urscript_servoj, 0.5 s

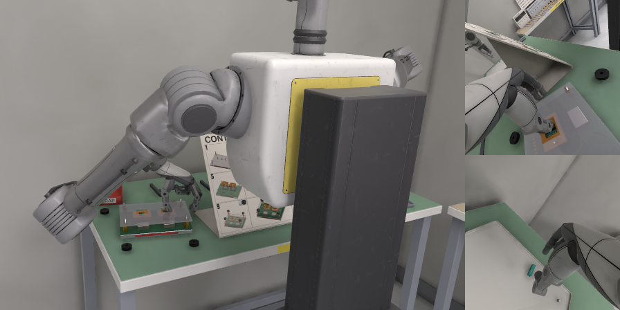R joints 71 78 -101 68 -112 59 -81, 600 -663 80, 0 0 -100, 18 -98 0, 25, tips 15 20 124, 17 75 123, 7 47 80, -11 44 71. L joints 27 38 -37 122 77 -82 -41, 461 97 50, -1 -3 -100, 24 97 -3, 54, tips 13 -17 134, 26 -88 135, 6 -85 135, -11 -43 71. Torso joints 814. Base. Camera -638 564 589, 83 -48 -30, -49 -87 4
servoj([1.2348, 1.3677, -1.7569, 1.1803, -1.9484, 1.0272, -1.4071]) # right
rq_move(194) # right
set_thumb([0.015, 0.020, 0.124]) # right
set_index([0.017, 0.075, 0.123]) # right
set_middle([0.007, 0.047, 0.080]) # right
set_ring([-0.011, 0.044, 0.071]) # right
servoj([0.4648, 0.6641, -0.6442, 2.1267, 1.3360, -1.4322, -0.7187]) # left
rq_move(123) # left
set_thumb([0.013, -0.017, 0.134]) # left
set_index([0.026, -0.088, 0.135]) # left
set_middle([0.006, -0.085, 0.135]) # left
set_ring([-0.011, -0.043, 0.071]) # left
set_torso([0.814])
set_base([0.000, 0.000, 0.0000])

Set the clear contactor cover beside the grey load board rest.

rq_move(211) # right
set_thumb([0.015, 0.025, 0.122]) # right
set_index([0.017, 0.073, 0.123]) # right
servoj([0.4614, 0.6639, -0.6465, 2.1210, 1.3324, -1.4282, -0.7264]) # left
rq_move(118) # left
set_thumb([0.013, -0.015, 0.134]) # left
set_index([0.026, -0.087, 0.135]) # left
set_middle([0.006, -0.087, 0.135]) # left
set_base([0.000, 0.000, 0.0004])
